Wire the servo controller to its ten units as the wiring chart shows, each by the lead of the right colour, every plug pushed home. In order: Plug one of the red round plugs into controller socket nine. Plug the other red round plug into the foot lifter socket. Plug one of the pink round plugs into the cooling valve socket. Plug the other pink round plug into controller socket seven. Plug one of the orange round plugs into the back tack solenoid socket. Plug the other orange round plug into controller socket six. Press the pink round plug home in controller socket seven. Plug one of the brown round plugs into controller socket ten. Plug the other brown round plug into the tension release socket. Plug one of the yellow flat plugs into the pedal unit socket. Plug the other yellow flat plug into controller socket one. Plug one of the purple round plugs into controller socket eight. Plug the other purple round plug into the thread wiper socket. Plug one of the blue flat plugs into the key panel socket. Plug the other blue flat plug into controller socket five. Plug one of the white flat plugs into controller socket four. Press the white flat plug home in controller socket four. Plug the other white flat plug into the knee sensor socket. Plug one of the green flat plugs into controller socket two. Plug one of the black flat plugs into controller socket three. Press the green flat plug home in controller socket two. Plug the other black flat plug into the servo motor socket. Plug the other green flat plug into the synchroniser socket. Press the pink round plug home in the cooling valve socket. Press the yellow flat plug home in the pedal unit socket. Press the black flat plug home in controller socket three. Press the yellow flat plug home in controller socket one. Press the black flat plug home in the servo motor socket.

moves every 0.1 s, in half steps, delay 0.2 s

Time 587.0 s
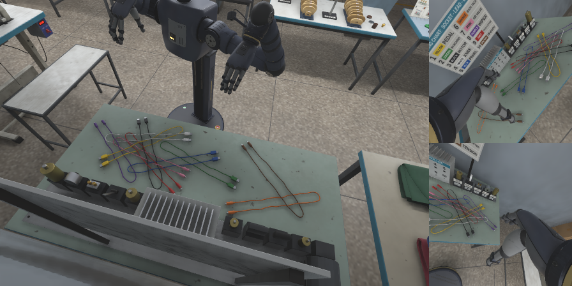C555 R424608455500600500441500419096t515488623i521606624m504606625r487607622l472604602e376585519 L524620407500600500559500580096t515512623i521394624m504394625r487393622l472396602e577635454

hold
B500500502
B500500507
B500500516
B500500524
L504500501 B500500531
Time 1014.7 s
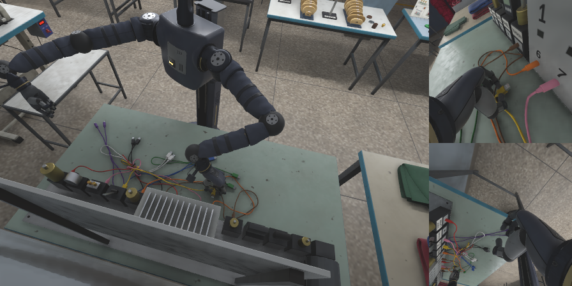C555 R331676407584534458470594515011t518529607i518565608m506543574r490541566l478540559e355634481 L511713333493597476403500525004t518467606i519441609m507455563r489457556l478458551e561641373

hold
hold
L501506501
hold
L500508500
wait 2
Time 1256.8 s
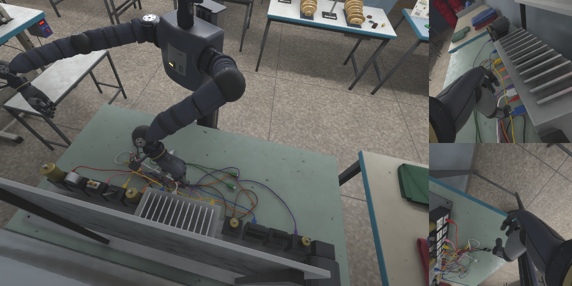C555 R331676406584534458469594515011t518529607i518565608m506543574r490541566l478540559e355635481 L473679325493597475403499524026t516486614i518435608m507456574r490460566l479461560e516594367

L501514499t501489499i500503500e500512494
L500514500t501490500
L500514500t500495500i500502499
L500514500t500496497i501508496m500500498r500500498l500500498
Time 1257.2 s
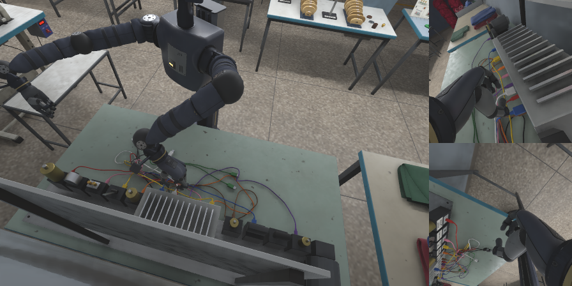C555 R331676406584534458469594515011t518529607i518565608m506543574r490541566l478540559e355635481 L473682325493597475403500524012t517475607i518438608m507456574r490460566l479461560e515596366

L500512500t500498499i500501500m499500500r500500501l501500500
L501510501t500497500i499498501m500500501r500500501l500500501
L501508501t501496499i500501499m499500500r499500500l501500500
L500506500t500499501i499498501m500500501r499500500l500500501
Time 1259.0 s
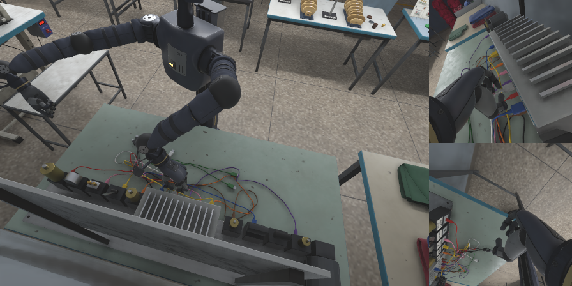C555 R331676406584534458469594515011t518529607i518565608m506543574r490541566l478540559e355635481 L473689325494596474403500525005t518467607i518439608m506457575r490460566l478461560e513599365

hold
hold
Lt500495500i500505500
hold
L500500500i500505500
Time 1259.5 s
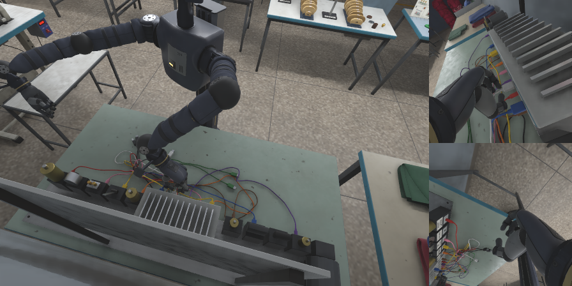C555 R331676406584534458469594515011t518529607i518565608m506543574r490541566l478540559e355635481 L473690326494596474403500525004t518467607i518439608m506457575r490460566l478461560e513599364

Li501505500
Li500501500
L499500499t500501499i500502499
L499500493t500496497i501507496m500500498r500500498l501499498
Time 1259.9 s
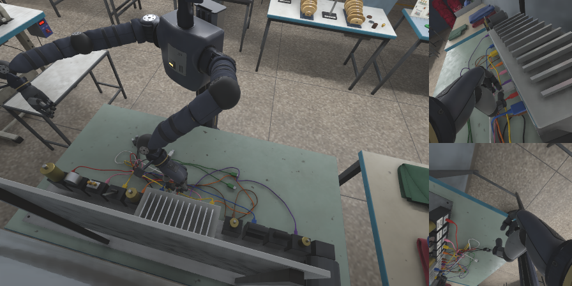C555 R331676406584534458469594515011t518529607i518565608m506543574r490541566l478540559e355635481 L473690326494596474403500525000t518463607i519444609m506457575r490460566l478461560e513599364

L497500489t501491495i502511494m500500497r500500497
L496500487t501490495i502511494m500500497l501500497
L496500487t502490495m500500497r500500497l500500497
L496500487m500500497r500500497
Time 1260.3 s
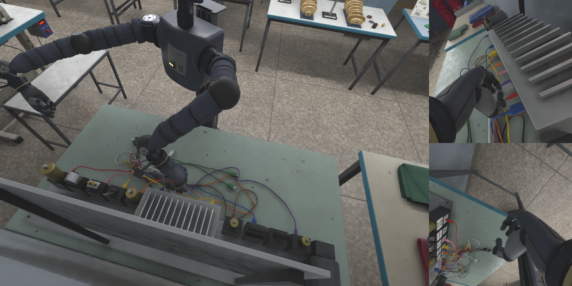C555 R331676406584534458469594515011t518529607i518565608m506543574r490541566l478540559e355635481 L473690325494597475403500525000t516462606i519446607m506457572r490460564l479460558e513600364

L494500486500502500500m500500497r500500497l500500498
Lm500500497r500500497l501499498
hold
Lm500500497r499499497l500499498
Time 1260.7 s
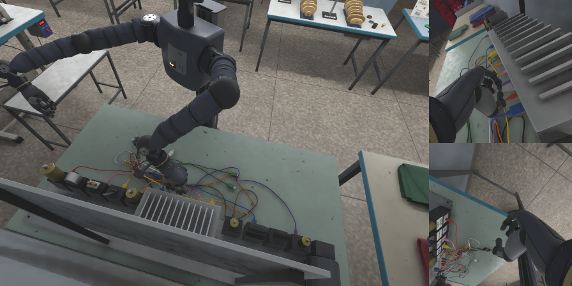C555 R331675407584534458469594515011t518529607i518565608m506543574r490541566l478540559e355635481 L473690325494597475403500525000t517462606i521446608m506457568r491460560l479460555e513600364

L493500484
Lm500500497l500500498
L492498483
Lm500499498r500498499l500499499
hold
L492500480
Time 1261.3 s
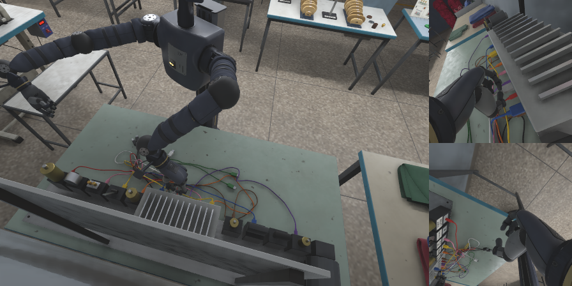C555 R331675407584534458469594515011t518529607i518565608m506543574r490541566l478540559e355635481 L473690325494597475403501525000t517462606i521446608m506456563r490458556l478459551e512600364

hold
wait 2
L492498483
hold
hold
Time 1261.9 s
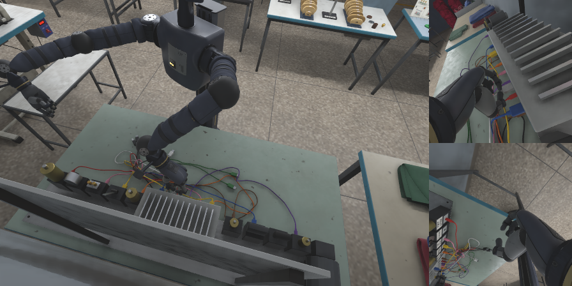C555 R331675407584534458469594515011t518529607i518565608m506543574r490541566l478540559e355635481 L473690325494597475403501525000t517462605i521446608m506456563r490458556l478458551e512600364

hold
hold
hold
hold
L493500484
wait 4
L492500486t502492496m500500501
L490500487t501497498i499504497m500501505r500502502l501501503
L492498491t501503500i498497499m500500506r500502507l501503505
L493496493t500505501i498493501m500500506r500502508l500502504
L494494497t501505501i499493501m500500506r500500506
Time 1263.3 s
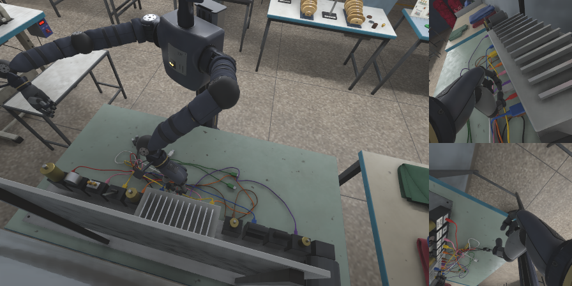C555 R331675407584534458469594515011t518529607i518565608m506543574r490541566l478540559e355635481 L473690325494597475403500525000t517462605i520446607m506456566r490459558l479459553e512599364

L497488500t500503501i498494501m500500505l500500502
L500484503r500500502
L501478504
L503470509t500499500i500501500l500500502
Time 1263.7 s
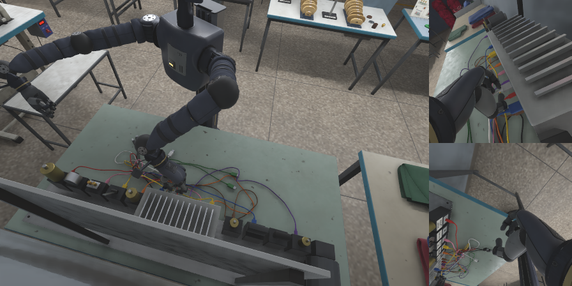C555 R331676406584534458470594515011t518529607i518565608m506543574r490541566l478540559e355635481 L472688324494597475403500526005t518467606i518438608m506456573r490460565l478461557e513598365

L504464513i500502500
L508462520
L511464523
L507478516
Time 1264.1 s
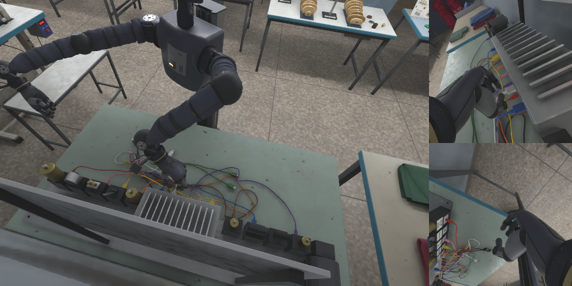C555 R331676406584534458470594515011t518529607i518565608m506543574r490541566l478540559e355635481 L473682327494597475403500526005t518467606i518438608m506456574r490460566l478461559e516594367

hold
hold
hold
hold
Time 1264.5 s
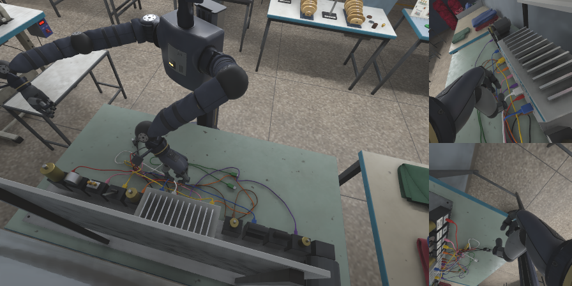C555 R331676406584534458469594515011t518529607i518565608m506543574r490541566l478540559e355635481 L474678329494597475403500526004t518466606i518439608m506456574r490460566l478461559e518592368

L500498506500494500500t500505500i500496500
L500498511500490500500t499507501i499494499
L500496517500484500500
L503496523500478500500t500503500
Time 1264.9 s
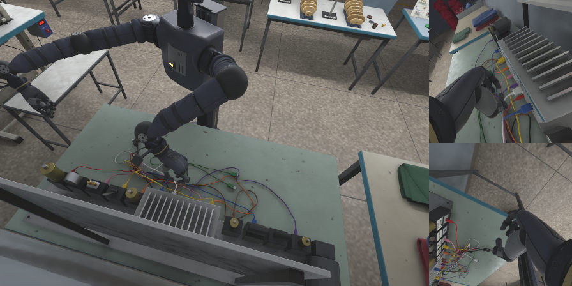C555 R331676406584534458469594515011t518529607i518565608m506543574r490541566l478540559e355635481 L474678330494597475403500523008t518469606i518437608m506456574r490460566l478461559e517592368

L503496528500472500500
L504496533500470500500e490504499
L504494533500468500500
L504494533500468500500
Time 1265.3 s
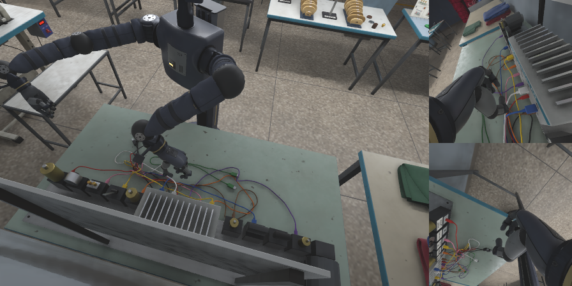C555 R331676406584534458469594515011t518529607i518565608m506543574r490541566l478540559e355635481 L474677335499597474400500506014t517473607i517433607m506456574r490460566l478461559e514592368

L503496534500468500500
L503498534503468500500
L503498531503466500500
L501498530500466500500
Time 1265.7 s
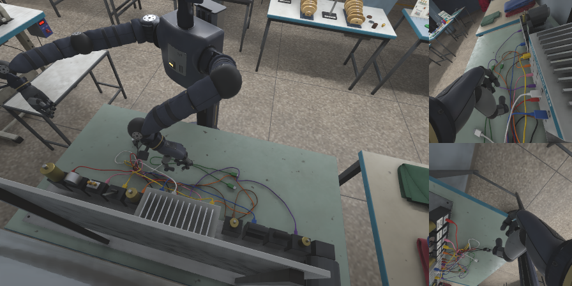C555 R331676406584534458469594515011t518529607i518565608m506543574r490541566l478540559e355635481 L475676342505596474402500482014t517473607i517433607m506456574r490460566l478461559e513592368

L500500531500468500500
L498500530500468500500
L500500528500468500500
L498502527501468501500e503508494
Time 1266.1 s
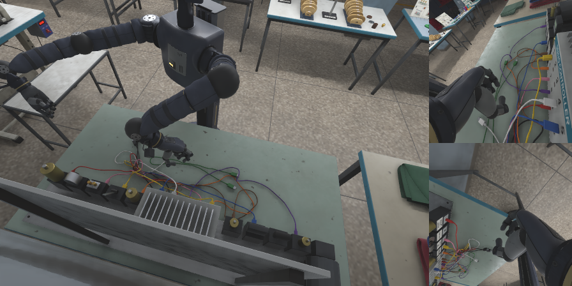C555 R331676406584534458469594515011t518529607i518565608m506543574r490541566l478540559e355635481 L476676349511597476409500459014t517473607i517433607m506456574r490460566l478461559e511592368

L497504528501468501500e503510494
L497504528500468500500
L496504527500468500500
L494506525500466500500
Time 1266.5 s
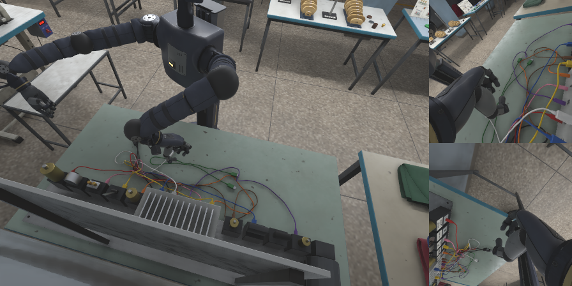C555 R331676406584534458469594515011t518529607i518565608m506543574r490541566l478540559e355635481 L475676355516597480421500438014t517473607i517433607m506456574r490460566l478461559e511593368

L494508523500466500500
L496508521501468501500
L496506521501468501500
L496508521500468500500
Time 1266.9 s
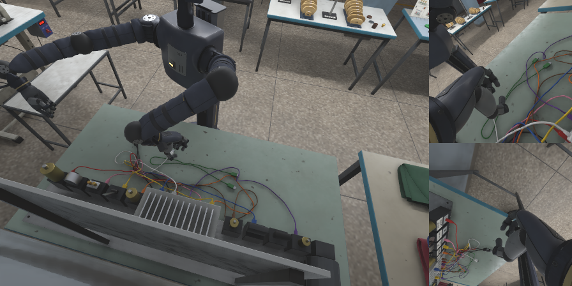C555 R331676406584534458470594515011t518529607i518565608m506543574r490541566l478540559e355635481 L474677361521596484439500421014t517473607i517433607m506456574r490460566l478461559e511594367

L494508520500468500500
L493508521501468501500
L494508520501468501500e517510494
L497510520500468500500e518510493
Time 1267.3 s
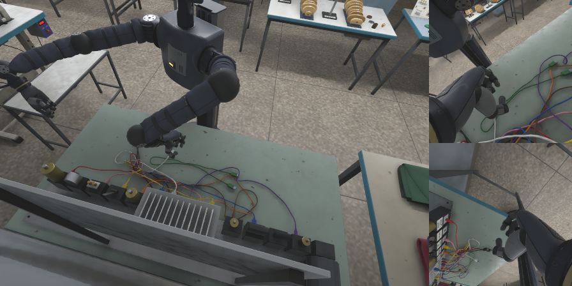C555 R331676406584534458470594515011t518529607i518565608m506543574r490541566l478540559e355635481 L473679365524597489459500409014t517473607i517433607m506456574r490460566l478461559e513595367

L494510520500466500500
L493510518500466500500
L490510518500468500500
L490512518500468500500
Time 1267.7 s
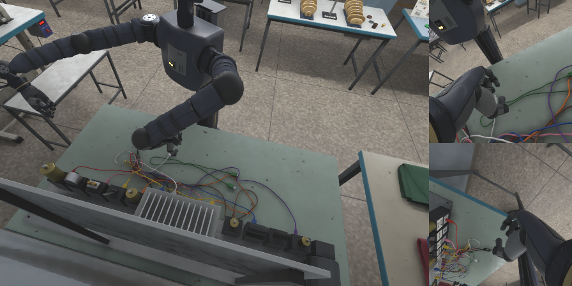C555 R331676406584534458469594515011t518529607i518565608m506543574r490541566l478540559e355635481 L472681370526597496483500401014t517473607i517433607m506456574r490460566l478461559e516596366

L491512517501468501500
L491514514501468501500
L490514513500468500500
L489514514500468500500
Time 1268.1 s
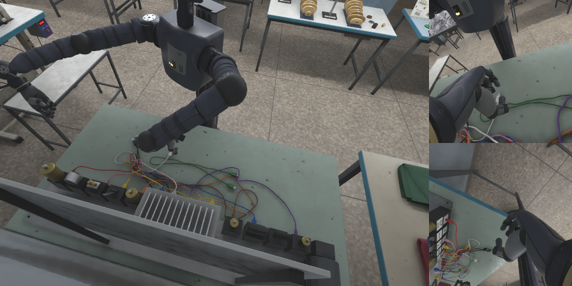C555 R331676406584534458470594515011t518529607i518565608m506543574r490541566l478540559e355635481 L470684374526597502507500400014t517473607i517433607m506456574r490460566l478461559e519597365

L489516514499468501500
L489518511499466501500
L489518508500466500500
L489518508501468501500e520514497
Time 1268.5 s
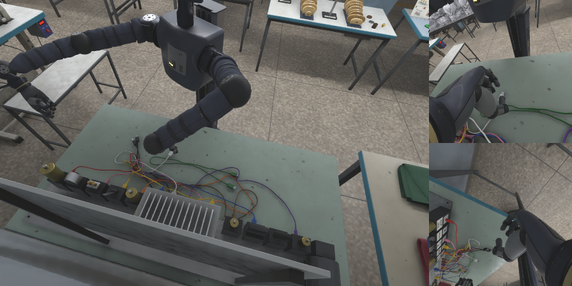C555 R331676406584534458470594515011t518529607i518565608m506543574r490541566l478540559e355635481 L467687377525597508531500405014t517473607i517433607m506456574r490460566l478461559e522598365

L487520507501468501500e520514497
L486520506499468501500e516512499
L484522504500468500500
L484524504500468500500
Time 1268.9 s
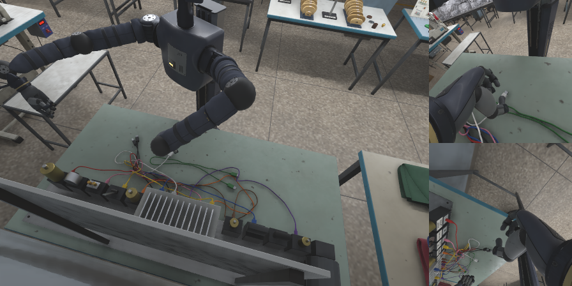C555 R331676406584534458469594515011t518529607i518565608m506543574r490541566l478540559e355635481 L464692378522597514553500415014t517473607i517433607m506456574r490460566l478461559e525600365

L486528503500468500500
L487530504499466501500
L487532504499466501500
L487534504500468500500
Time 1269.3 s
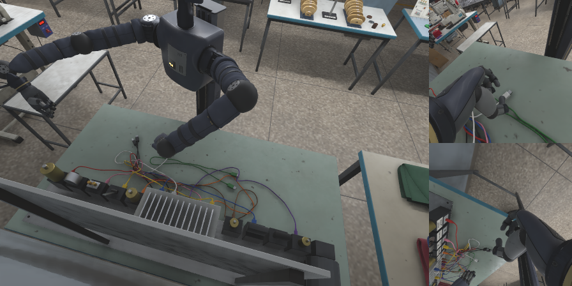C555 R331676406584534458469594515011t518529607i518565608m506543574r490541566l478540559e355635481 L461697379518596519572500430014t517473607i517433607m506456574r490460566l478461559e527602364

L490540501500474500500
L494542500499480501500
L499538501499484501500
L500530500500490500500
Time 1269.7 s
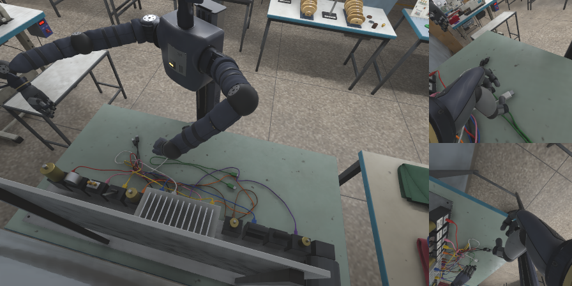C555 R331676406584534458469594515011t518529607i518565608m506543574r490541566l478540559e355635481 L458705380514597522585500447014t517473607i517433607m506456574r490460566l478461559e527606363

L501516499
L500506500
hold
hold
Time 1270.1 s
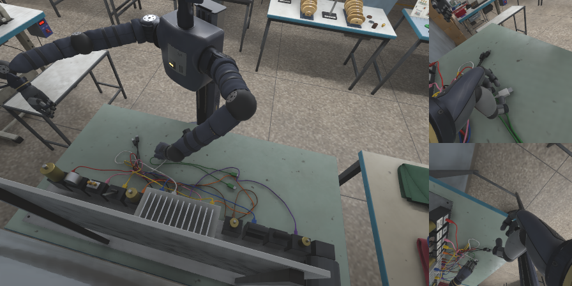C555 R331676406584534458469594515011t518529607i518565608m506543574r490541566l478540559e355635481 L458711380513597523588500452014t517473607i517433607m506456574r490460566l478461559e527609362

hold
L500500500
L500502500
L500504500
L500504500
L500504500
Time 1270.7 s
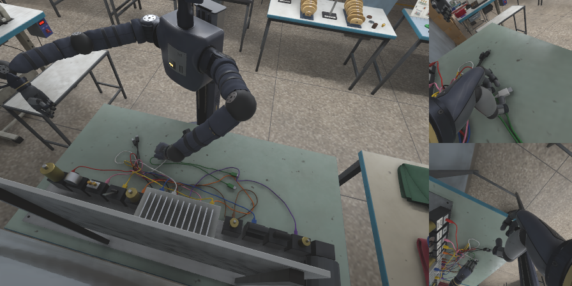C555 R331676406584534458470594515011t518529607i518565608m506543574r490541566l478540559e355635481 L458711380513597523588500452014t517473607i517433607m506456574r490460566l478461559e526609362

L500506500
L503506500500502503500
L503506500
hold
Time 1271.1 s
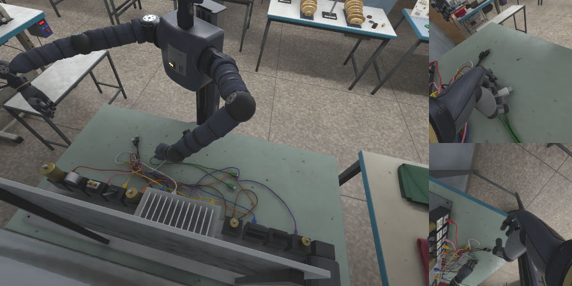C555 R331676406584534458470594515011t518529607i518565608m506543574r490541566l478540559e355635481 L458712380512597523588500452014t517473607i517433607m506456574r490460566l478461559e527610362

L500504500
L500504500
L500506500
L501506501
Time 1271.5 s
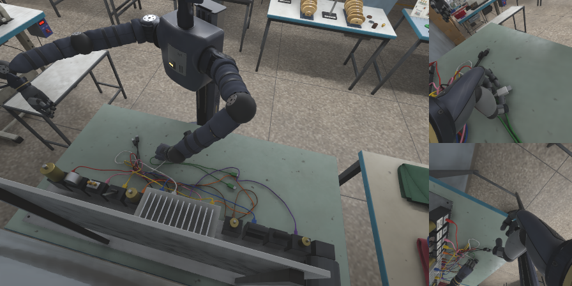C555 R331676406584534458469594515011t518529607i518565608m506543574r490541566l478540559e355635481 L458713380512597523587501452014t517473607i517433607m506456574r490460566l478461559e527611361

L500506503
L500506503
L500504500
L500504500
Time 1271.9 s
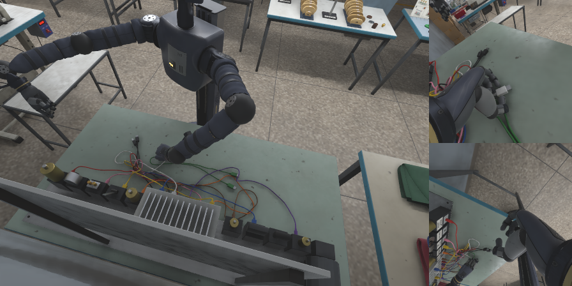C555 R331676406584534458469594515011t518529607i518565608m506543574r490541566l478540559e355635481 L458715380512597523588501452014t517473607i517433607m506456574r490460566l478461559e526612361

L500506500
L499506499
L500500500
hold
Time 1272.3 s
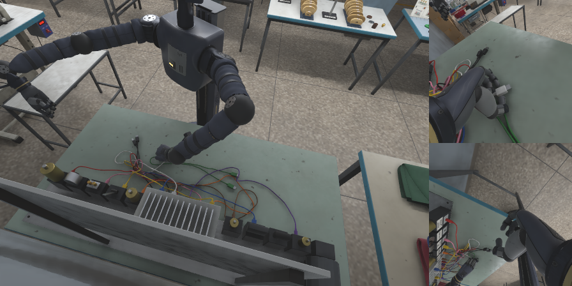C555 R331676406584534458469594515011t518529607i518565608m506543574r490541566l478540559e355635481 L458715380512597523588501452014t518473606i517433607m506456574r490460566l478461559e526612361

Lt499500500
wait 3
Lt500496500i500504500
Lt500495500
L501500499i500504500
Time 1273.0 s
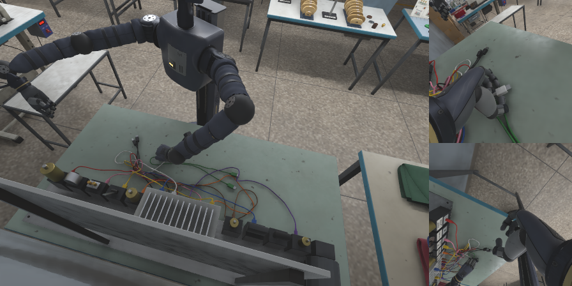C555 R331676406584534458469594515011t518529607i518565608m506543574r490541566l478540559e355635481 L458715380512597523588501452013t517473606i517434607m506456574r490460566l478461559e526612361

Li500505500
L500500500
Lt500498500i501505500
Lt501498499i501504499
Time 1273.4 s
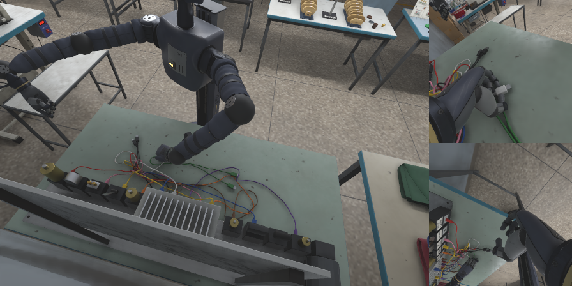C555 R331676406584534458469594515011t518529607i518565608m506543574r490541566l478540559e355635481 L458715380512597523588501452006t517469606i518439608m506456574r490460566l478461559e526612361

Lt501491495i502510494m500500498r500500497l501500498
L500502500t502484491i503515490m500500497
Lt502482490i504516489m500500497r500500497l501499497
L501502501t502481490i504518489m500500497r500500497
Lm500500497r500500497l500500498
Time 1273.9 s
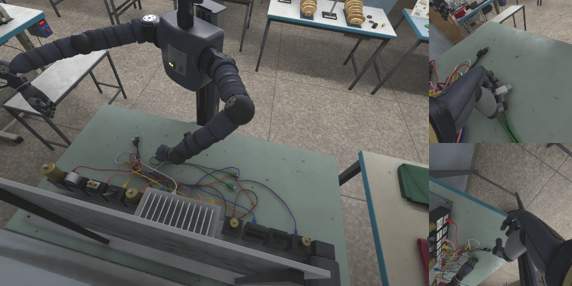C555 R331676406584534458469594515011t518529607i518565608m506543574r490541566l478540559e355635481 L458715380512597523587501452005t518468606i518440608m506456571r490460564l479461557e526612361

Lm500500497r500500497l500500498
Lm500500497r500500497l500500498
hold
L500502500m500500497r500499498l500499498
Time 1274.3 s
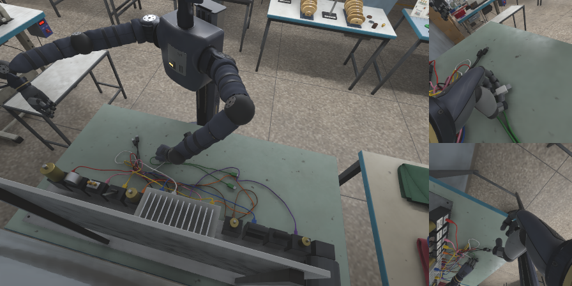C555 R331676406584534458469594515011t518529607i518565608m506543574r490541566l478540559e355635481 L458715380512597523588501452005t518468606i518440608m506456568r490460560l479460554e526612361

hold
hold
Lm500499498r499499498l500499499
hold
hold
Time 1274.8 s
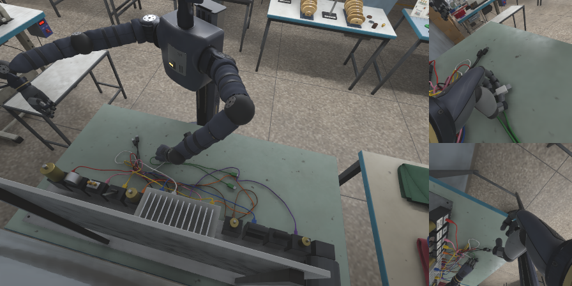C555 R331676406584534458469594515011t518529607i518565608m506543574r490541566l478540559e355635481 L458715380512597523587501452005t518468606i518440608m506455563r490459557l478459552e526612361

Lt501481489r500498499
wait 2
L500494500
L501486499500502500500
L504476499500506500500
L506470497500510497500
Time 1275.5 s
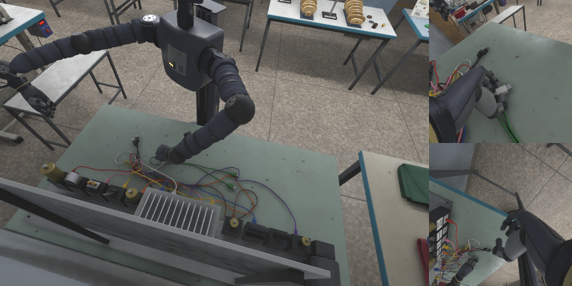C555 R331676406584534458470594515011t518529607i518565608m506543574r490541566l478540559e355635481 L458714380512597523587501451005t518467606i518440608m506455563r490457556l478458551e526611361

L509464494500518497500
L513464490499524499500
L518470487500528500500
L523480486501528499500
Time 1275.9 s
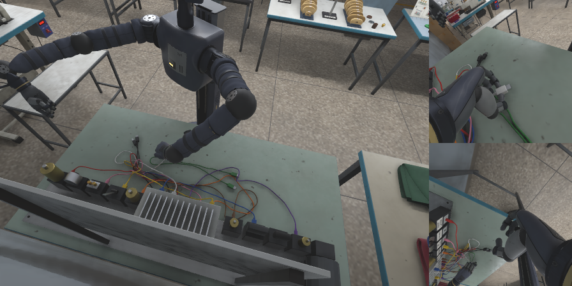C555 R331676406584534458470594515011t518529607i518565608m506543574r490541566l478540559e355635481 L461707378515597520581500441005t518467606i518440608m506455563r490457556l478458551e527607363

L526486486501528499500
L527490485500528500500
L528490483500528500500
L530490485499528499500
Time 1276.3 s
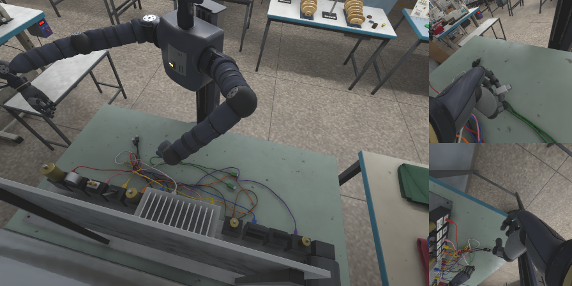C555 R331676406584534458470594515011t518529607i518565608m506543574r490541566l478540559e355635481 L466703375519597517567500425005t518467606i518440608m506455563r490457556l478458551e527606363

L528492486499528499500
L527492485501528499500
L528492483501528499500
L530492482500528500500
